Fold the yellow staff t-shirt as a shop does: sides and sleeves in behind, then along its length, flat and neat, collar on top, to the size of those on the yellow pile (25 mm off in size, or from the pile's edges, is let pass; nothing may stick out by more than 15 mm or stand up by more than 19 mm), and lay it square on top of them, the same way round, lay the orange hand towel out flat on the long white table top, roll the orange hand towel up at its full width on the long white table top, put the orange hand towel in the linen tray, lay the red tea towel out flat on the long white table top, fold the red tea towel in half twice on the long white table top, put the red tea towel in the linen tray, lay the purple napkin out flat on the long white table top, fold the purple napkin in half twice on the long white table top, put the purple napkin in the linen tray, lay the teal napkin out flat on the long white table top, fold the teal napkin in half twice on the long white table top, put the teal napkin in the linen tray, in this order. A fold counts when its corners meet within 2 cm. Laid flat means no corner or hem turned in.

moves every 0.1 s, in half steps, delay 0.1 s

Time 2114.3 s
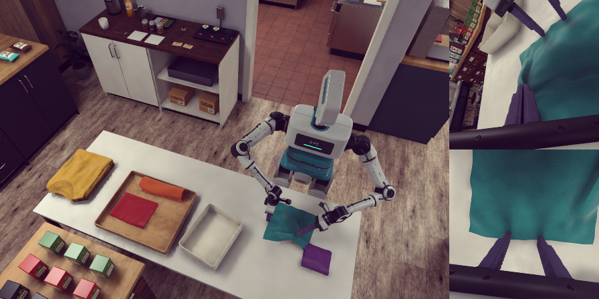C550 R570930472500600499461499408058e522823517 L605917436419553477524567570001e727878481

R500468496500500500496
R498480484494490496500
R498492472488482490492
R497496468484478488500 L498500500498500500500
R497496468484476488489
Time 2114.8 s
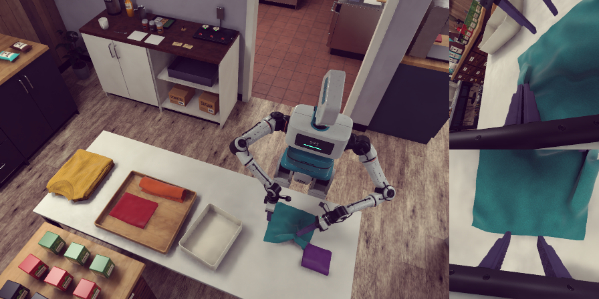C550 R569924468505600493469495405051e519820520 L605917437419554477524567570001e727878482

R499498468484476488500
R497498468484478488496
R497498468484478488500
R497496468484478486496
R497496468484478486500
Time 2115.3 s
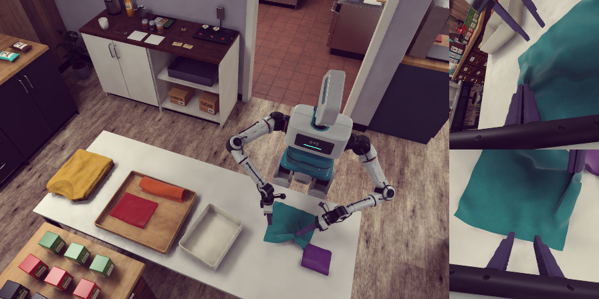C550 R569923459519596481489483402039e514825526 L605917437419553477524567570001e727878482

R499496470484478488496
R499498470484476488500
R499496470482476488497
R497496470482478488500
R497494470484478488496
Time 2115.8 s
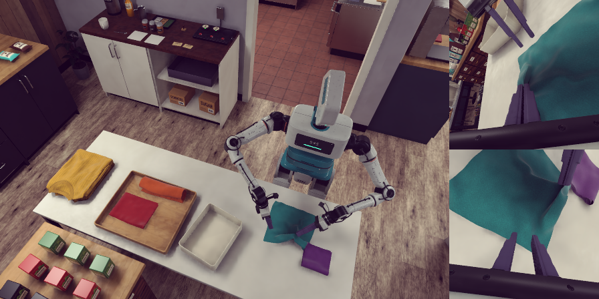C550 R568922451535589472508468406032e512832530 L605917437419553477524567570001e727878482

R497494470484478488500e498528508
R499496470482478488496e502530504
R499496470482476488500
R500494472484476488496
R500496472484478488500
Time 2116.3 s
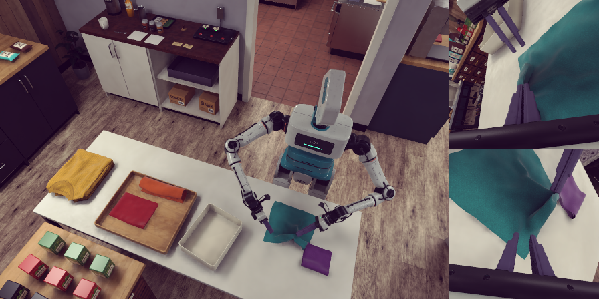C550 R568921443551580469523452415020e513841531 L605917437419553477524567570001e727878482

R500494472484478488497
R500494472484476488500
R498494472484476488496
R498496474482476488500
R500494476484480490500
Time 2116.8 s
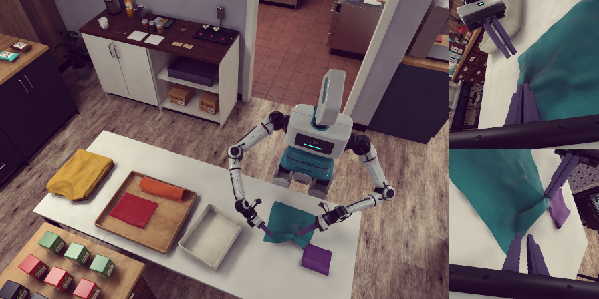C550 R567919435567568471534437430013e520851526 L605917437419553477524567570001e727878482

R500496486490488494500
hold
hold
L500508502516500494500
R498502500 L500518502532500489500
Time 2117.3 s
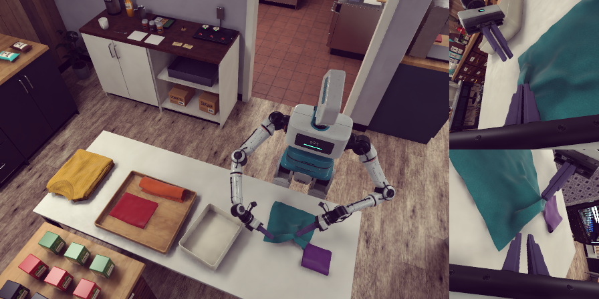C550 R567918432572564472537431437013e522852523 L605918437419554478525566571001e726877480

R496502500 L500520504536500485500
L502520504536500485500
R498500500 L500518506536500485500
R498500500 L500518506536500485500
L500518506536500485500
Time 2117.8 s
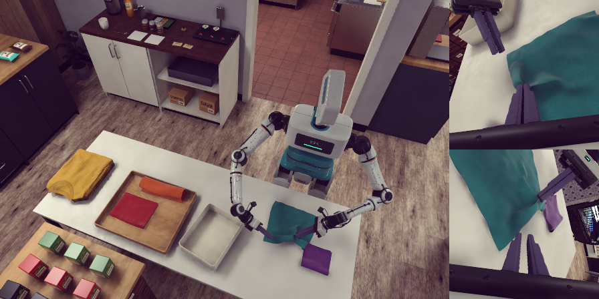C550 R567919432571564472537431437013e522852523 L605922438427568498531535588001e718875472

R498500502 L502516504536500485500
L502516504534500485500
R498500500 L500516506532500487500
L500520506520500492500
R500500500 L502522504506500496515
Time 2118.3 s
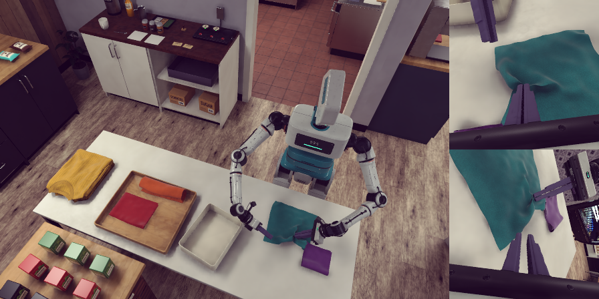C550 R566919432571564472536431437013e522852524 L605927439436574521534502594001e708875467

L502516504500500500507
hold
hold
hold
hold
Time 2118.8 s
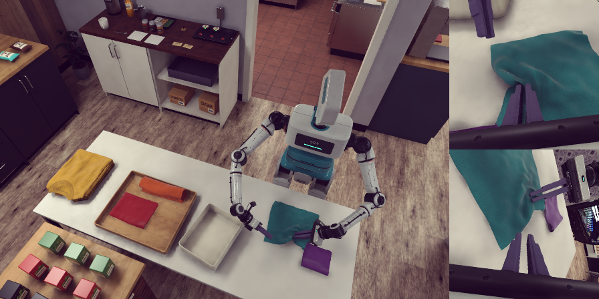C550 R566919433571564472536431437013e522853524 L605929440436574522534501594007e708875468

L502506498500500498508
hold
hold
hold
L502506500500500498508
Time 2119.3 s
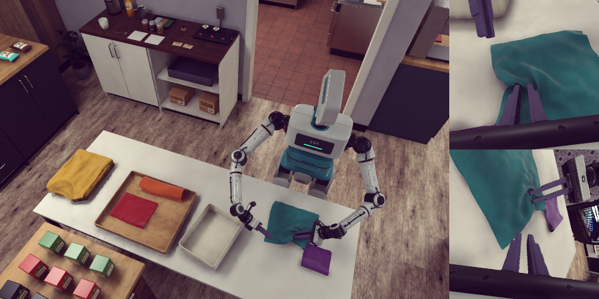C550 R566919433571564472536431437013e522853524 L605929440436574523534500594015e707875468

hold
L502506498498500500508
hold
L502502498
L504490496
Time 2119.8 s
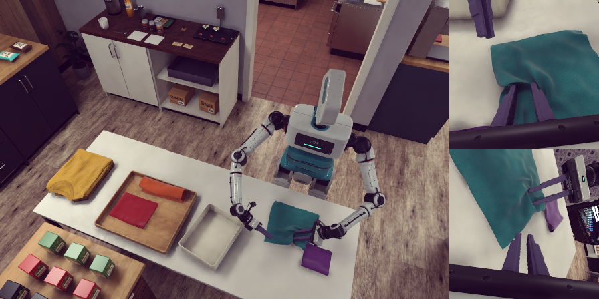C550 R566919433571564472536431437013e522853524 L605929440436574523534501594030e708875468

L506476494
L508466492
R500500500502502500503 L510466492500500500495
R504498500512512498500 L516476478500496496500
R510496500522522498500 L523488464500492494490
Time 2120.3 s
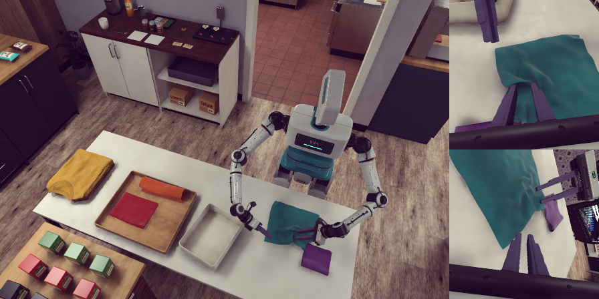C550 R566919433571565471533434433014e522852524 L608922437437575521533501594030e710872466

R512496500526526500497e488476498 L525494458498490494500
R512496500528526500494 L527494458498492494490
R512496500528526498500 L527492458498492494500
R512496500526526498493 L527492456498490492495
R510494498526528500500 L529494456498490492500
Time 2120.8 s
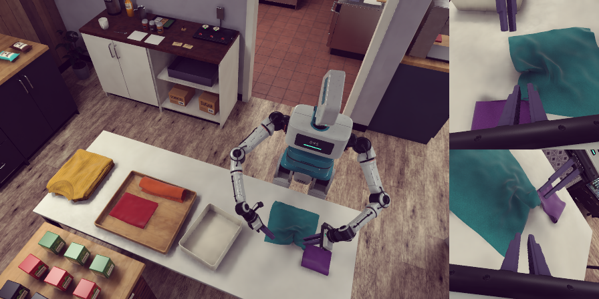C550 R570917432565571472513453413008e520846523 L615920425440579515524500597010e711869463

R510496500526526500500 L525494460498492494500
R508498500516516500500 L516498476
R502500500 L504498492500498498500
hold
hold
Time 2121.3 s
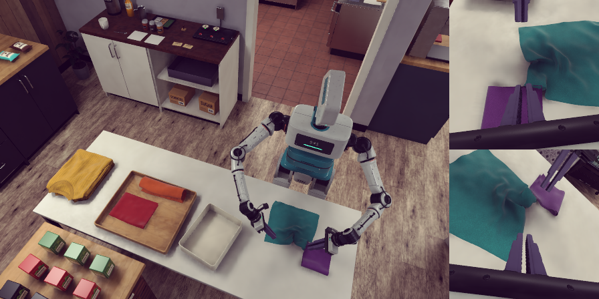C550 R571917432561574473501464407008e520844522 L619919419442581512520500598010e711867462

hold
hold
hold
L500500502
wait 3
R504508500510510496500 L494506504500502500500
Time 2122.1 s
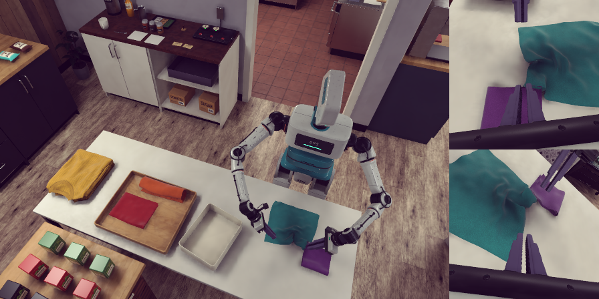C550 R571917433561574473501464407008e520844522 L619919420442581512520500598010e711867462

R510516500520520494500 L488512506500504498500
R512520500524524494500e510496488 L484514508500504498500
R510518498522526494500e510494488 L486512508498504498503
R510516498522526494500 L486512508498504498500
R512516500522524494500 L484512508500504498500
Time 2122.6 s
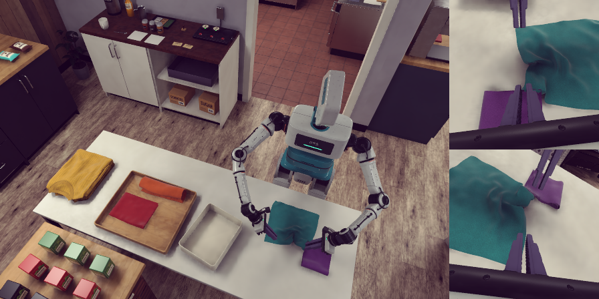C550 R574921432560575474481482403008e523843519 L615921422444582513524501597010e707868462

R512520500522524492500 L484514508500504498500
R510520500522524494500 L486512508498504498497
R506520502514514496500 L492516506500504498500
R502522500 L500522502
R500524500 L500524498500500500500
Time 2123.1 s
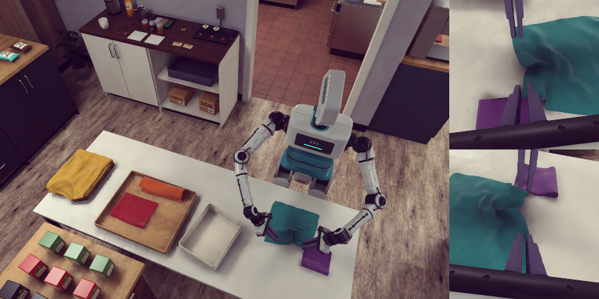C550 R576926433560576476463500407008e526846517 L612926423446583515527500596013e704869462

R500522500 L500524500
R496512504500504500500 L500514500
R490504504500506500500 L504508498
R486502506500506502500
R486502506500506502500 L504510498
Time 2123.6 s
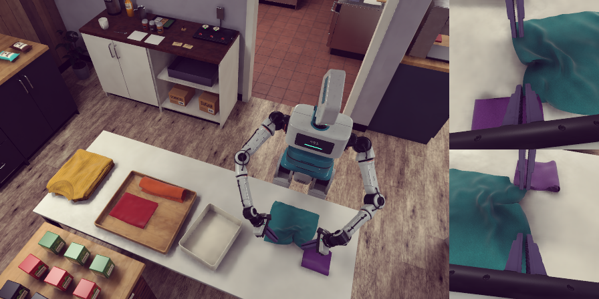C550 R575930433560576474461500408008e524847519 L612928423445582515527501596007e703870462

R488502506500506500500
R488502506500506500500e486492510 L504508496
R488502506500506500500e486490510
R488502506500506500500 L504508496
R488502508500508500500 L504508496
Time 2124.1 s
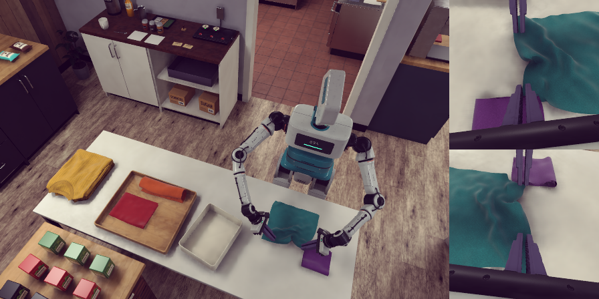C550 R572930435558576470455499411008e520846522 L612928423445582515527500596007e703870462

R488502508500506500500
R488502506502506500500 L504508496
R490502506502506500500
R488502506500506500500 L504508496
R488502506500506500500
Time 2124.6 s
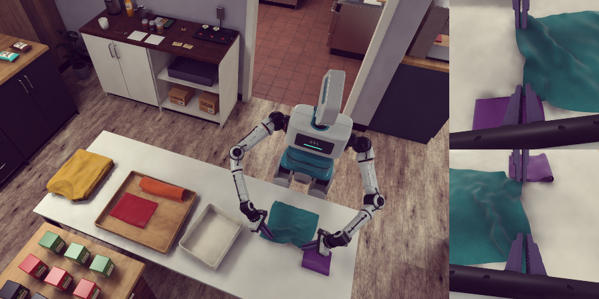C550 R569930437556576467450500414008e517845526 L612928422445582515527500596007e703870462

R494502504
L504510498
hold
hold
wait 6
R496502500 L504508496
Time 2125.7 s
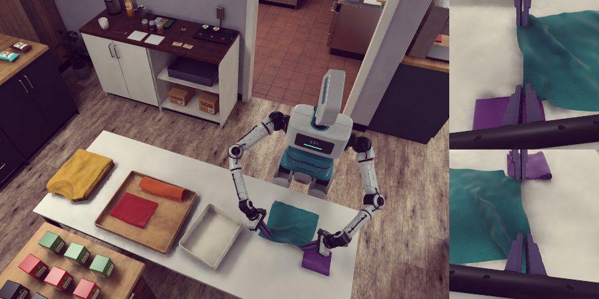C550 R568930438555576466448500415008e516844526 L612928422445582515527500596007e703870462

R492502500500498500500 L504508494
R490502500 L502510494
R492502500500498500500 L502510494
R492502502500496500500 L504508494
R492502502
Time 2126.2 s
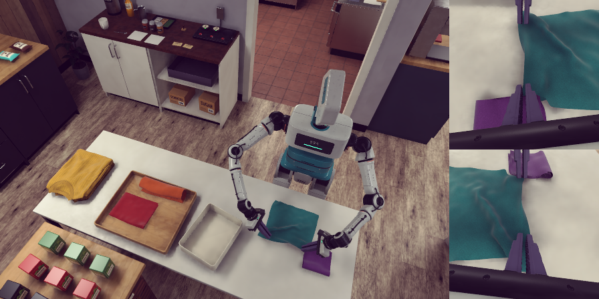C550 R566930439556576467450499413008e516845527 L612928420445582515527500596007e702869461

L502508496
hold
hold
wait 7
R500490498 L504496500
R500478498 L506484500
